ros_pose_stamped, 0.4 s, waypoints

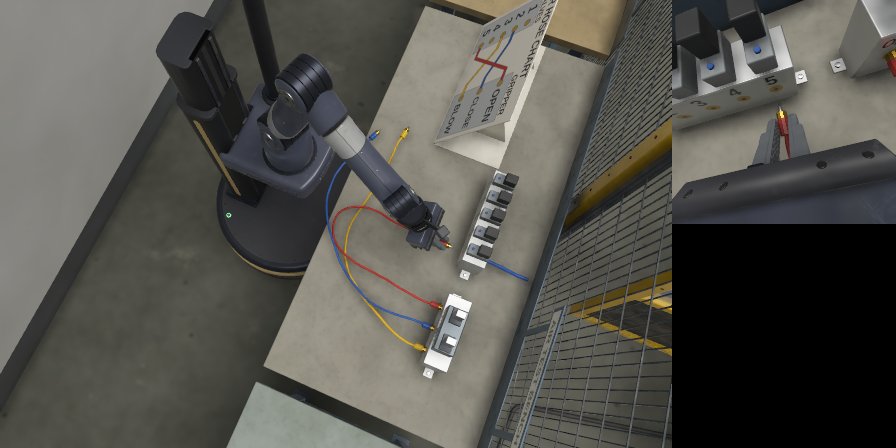R 572 -127 917, 59 1 -81, 2 -100 0, 14. Base. Camera 502 -540 2292, -14 24 -96, 91 41 -3
pose: {position: {x: 0.5724, y: -0.1267, z: 0.9170}, orientation: {x: -0.950, y: -0.009, z: -0.311, w: 0.003}}
gripper: {position: 0.0135}
base: {forward: 0.0000, left: 0.0000, turn_left: 0.000}

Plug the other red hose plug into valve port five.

pose: {position: {x: 0.5916, y: -0.1256, z: 0.9095}, orientation: {x: -0.951, y: -0.020, z: -0.309, w: 0.009}}
gripper: {position: 0.0004}
base: {forward: 0.0000, left: 0.0001, turn_left: 0.000}
